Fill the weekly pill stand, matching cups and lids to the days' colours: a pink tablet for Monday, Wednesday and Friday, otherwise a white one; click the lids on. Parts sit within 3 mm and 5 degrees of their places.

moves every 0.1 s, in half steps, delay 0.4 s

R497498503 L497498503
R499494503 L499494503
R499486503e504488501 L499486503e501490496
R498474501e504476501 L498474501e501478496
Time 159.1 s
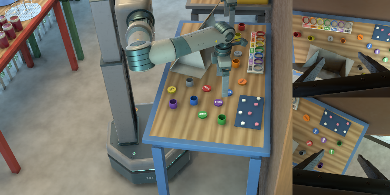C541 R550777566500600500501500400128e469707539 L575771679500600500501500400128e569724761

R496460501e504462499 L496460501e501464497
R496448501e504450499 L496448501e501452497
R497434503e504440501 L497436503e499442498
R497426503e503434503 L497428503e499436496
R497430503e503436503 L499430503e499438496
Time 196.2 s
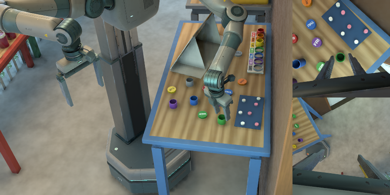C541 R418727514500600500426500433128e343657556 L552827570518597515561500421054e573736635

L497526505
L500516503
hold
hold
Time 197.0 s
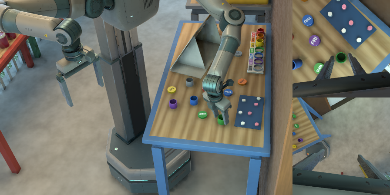C541 R417727514500600500426500433128e343657556 L551834570518597514561500421054e570740635

hold
hold
hold
hold
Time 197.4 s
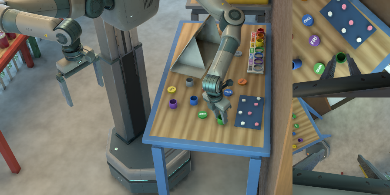C541 R417727514500600500426500433128e343657556 L551834570519597514561500421038e570740635

hold
L501498504
hold
L501498504
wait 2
L502488506
L507480512
L517468533
L529464556
L545464588
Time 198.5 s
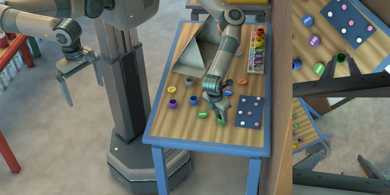C541 R417727514500600500426500433128e343657556 L551834570519597514561500421038e570740635

L556470610501500502500
L564474626
L568478634
L570482637
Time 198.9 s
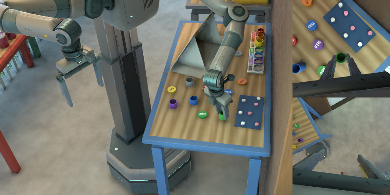C541 R417727514500600500426500433128e343657556 L554830575519597513561499421038e575738638

L570486637
L573488634
L574488631
L575488630
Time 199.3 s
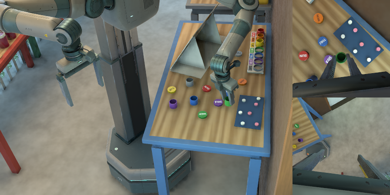C541 R418727514500600500426500433128e343657556 L564826595519597513561499421038e589735654

L574486629
L574488629e536464627
L571490628e529462627
L571490631
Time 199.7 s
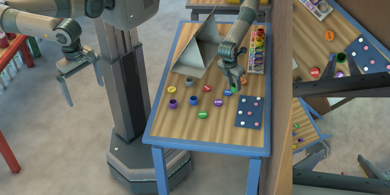C541 R417727514500600500426500433128e343657556 L575824615519597514561499421038e600731675

L571490634
L573490634
L576488632
L574486631
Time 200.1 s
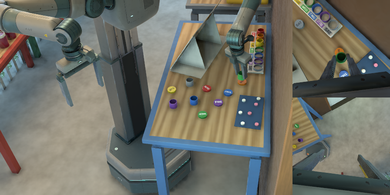C541 R417727514500600500426500433128e343657556 L587822635519597514561499421038e606726696

L571486631
L571488628502500499500
L571490625
L572490623
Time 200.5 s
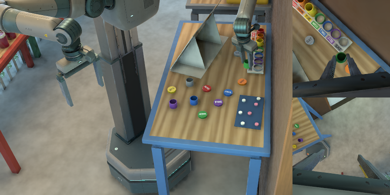C541 R418727514500600500426500433128e343657556 L599821656518597514561500421038e608720718

L570492621
L566498617
L559504605
L544510581
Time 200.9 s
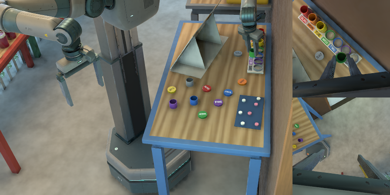C541 R418727514500600500426500433128e343657556 L610819677519597514561500421038e605714739

L529512554
L516510531
hold
hold
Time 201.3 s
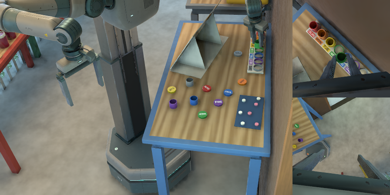C541 R418727514500600500426500433128e343657556 L620819694519597514561500421038e599708754

hold
L498498501
hold
hold
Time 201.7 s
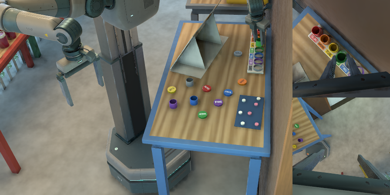C541 R418727514500600500426500433128e343657556 L623821699519597515561500421038e597707758

hold
L499498498
hold
hold
L497498500
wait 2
L500508500
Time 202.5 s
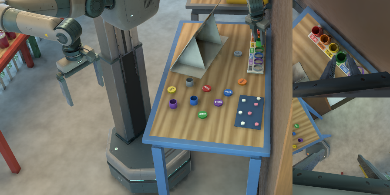C541 R418727514500600500426500433128e343657556 L623821699519597515561500421038e597707758

L502520499e508502485
L502534499
L502540499
L501542502
L500538503
L497530503
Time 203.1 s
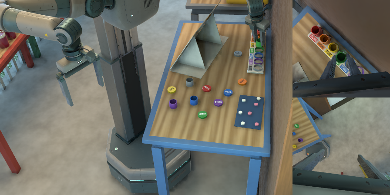C541 R418727514500600500426500433128e343657556 L623822699519597515561500421038e598708757

L497520503498500501516
L498512501
hold
hold
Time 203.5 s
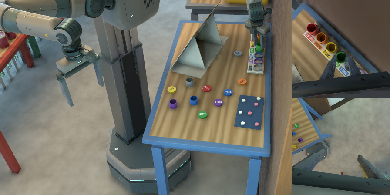C541 R418727514500600500426500433128e343657556 L624829699519597515561500421038e599710754

hold
hold
L497488500
L491478495
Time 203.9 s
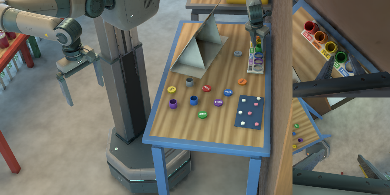C541 R418727514500600500426500433128e343657556 L623831699518597514561500421054e599711753

L472470479
L448470460
L425474435
L408480415
L398488406e527530420
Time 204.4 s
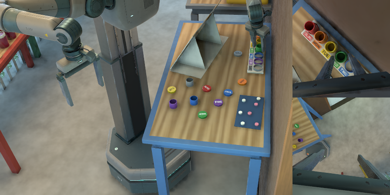C541 R418727514500600500426500433128e343657556 L623831698518597514561500421054e599711753

L392494405
L389496405
L389492405
L389490405
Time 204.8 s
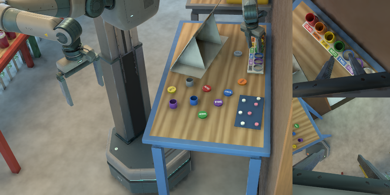C541 R418727514500600500426500433128e343657556 L615827691518597514561500421054e601712750

L391488404e512546378
L389490402e506546367
L388492401e500548359
L385494401
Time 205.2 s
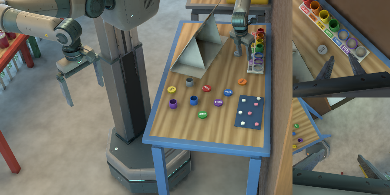C541 R418727514500600500426500433128e343657556 L596826674518597514561500421054e605718735

L385496401
L386496405
L389494408
L390494412
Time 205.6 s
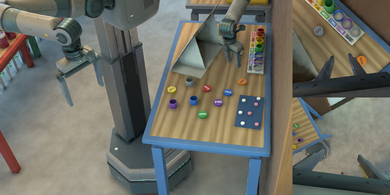C541 R418727514500600500426500433128e343657556 L579824658519597514561500421054e607725715

L389494411e448540361
L387498409
L385500406
L385502406
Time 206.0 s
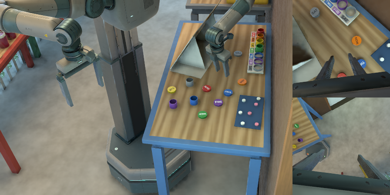C541 R417727514500600500426500433128e343657556 L561824642518597514561500421054e603734693

L389504408
L398506413
L413508424
L434512443
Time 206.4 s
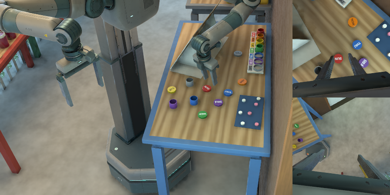C541 R417727514500600500426500433128e343657556 L546823629518597515561500421054e595741671

L456512464
L477510482
hold
hold
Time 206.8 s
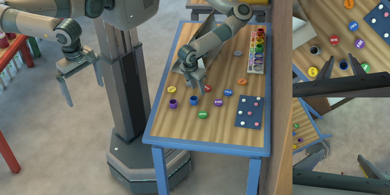C541 R417727514500600500426500433128e343657556 L529824614518597515561500421054e582746653

hold
hold
hold
hold
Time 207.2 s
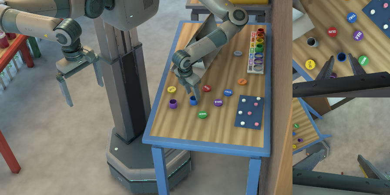C541 R417727514500600500426500433128e343657556 L522826607518597515561500421054e577748648

hold
L501498504
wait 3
L500514503
L498528501
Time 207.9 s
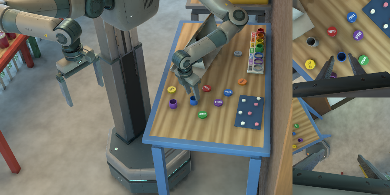C541 R417727514500600500426500433128e343657556 L522826607518597514561500421054e577748648

L500538503
L501536502
L503528503
L500518503
hold
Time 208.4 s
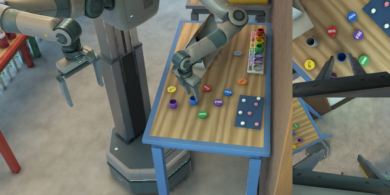C541 R417727514500600500426500433128e343657556 L522828607518597514561500421054e577749648

hold
hold
L500500503500500500475
hold
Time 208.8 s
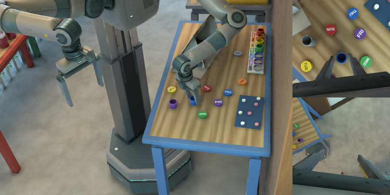C541 R417727514500600500426500433128e343657556 L522833607518597514561500421054e575751649

hold
hold
hold
hold
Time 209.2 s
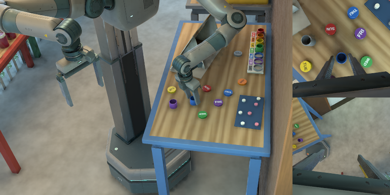C541 R417727514500600500426500433128e343657556 L522834607518597514561500421041e575751649

L505490506
L512482511
L530470527
L553464544
L578464562
L598466577
L612472586
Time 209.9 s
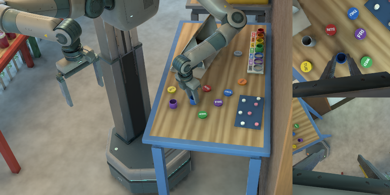C541 R417727514500600500426500433128e343657556 L522833608518597514561500421039e576751649

L618476594
L615478597502500499500
L614478598
L614480595
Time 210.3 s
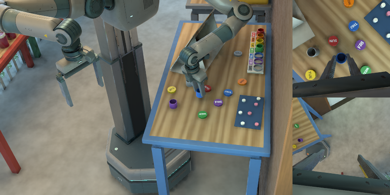C541 R417727514500600500426500433128e343657556 L530828614518597514561500421039e586746659

L615484594
L617486593e544440633
L618484591e535436632
L618482594e527436634
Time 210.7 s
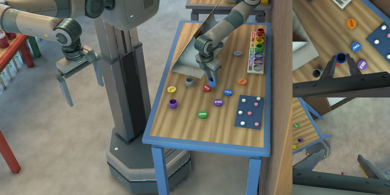C541 R418727514500600500426500433128e343657556 L549825629518597514561500421039e598739678

L618480594e517438635
L618482594e508442634
L617484595e500444631
L616488598e492448624
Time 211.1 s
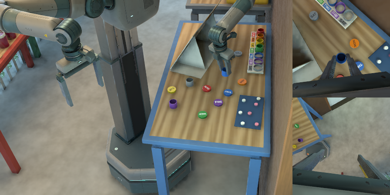C541 R417727514500600500426500433128e343657556 L569822645518597514561500421039e606730700

L616490601e485450619
L619492598
L618494594
L610500585
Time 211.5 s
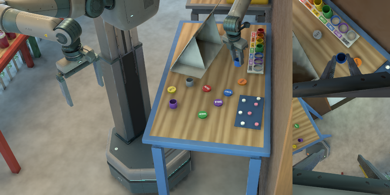C541 R417727514500600500426500433128e343657556 L586819658518597514561500421039e607720722

L594506575
L566512557
L541514539
L521512522
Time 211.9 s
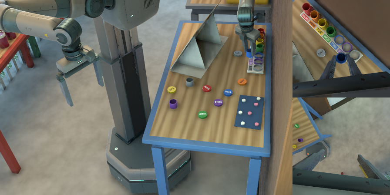C541 R418727514500600500426500433128e343657556 L607818675518597515561501421039e605713740

hold
hold
hold
hold
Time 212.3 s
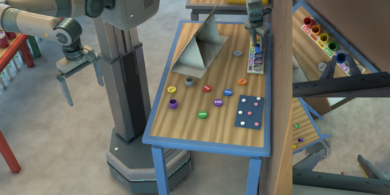C541 R418727514500600500426500433128e343657556 L619820685518597514561500421039e602710748

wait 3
L497498500
hold
hold
L500508500
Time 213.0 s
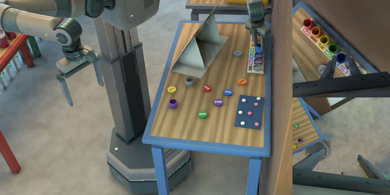C541 R418727514500600500426500433128e343657556 L620821686519597515561500421039e602710748

L502518499
L500530497
L500536497
L497536500
L496534501
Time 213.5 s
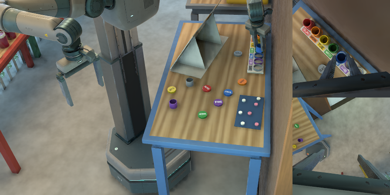C541 R418727514500600500426500433128e343657556 L620821686519597515561500421039e602710748

L497528503
L498522504499500498515
hold
L500508503
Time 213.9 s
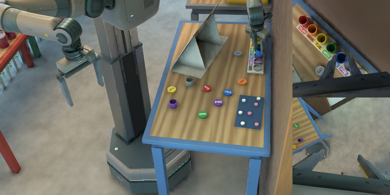C541 R418727514500600500426500433128e343657556 L621826686518597515561500421039e602713746

L498502501
hold
hold
L496488501
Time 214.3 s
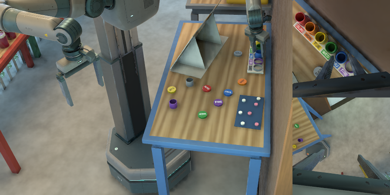C541 R418727514500600500426500433128e343657556 L620831686519597514561500421054e602715745

L489480496e503490497
L467470483e506486492
L442466465e509494479
L415464449
L396464436
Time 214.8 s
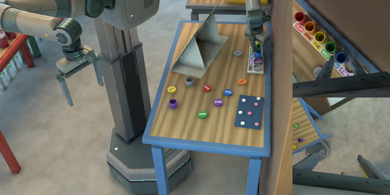C541 R418727514500600500426500433128e343657556 L620831686519597514561500421054e602715745

L387466428
L382470424
L378474423
L373478421e515536391
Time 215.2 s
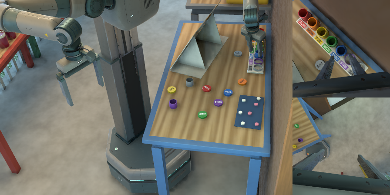C541 R418727514500600500426500433128e343657556 L613826681519597514561499421054e603714743

L373478421
L375478419
L378478420
L376480421
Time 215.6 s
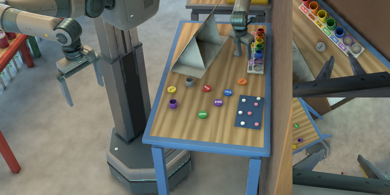C541 R418727514500600500426500433128e343657556 L595821669519597514561499421054e606718732

L375480422e481544356
L372482422e471544350
L373484421e461544348
L372490422e449548349
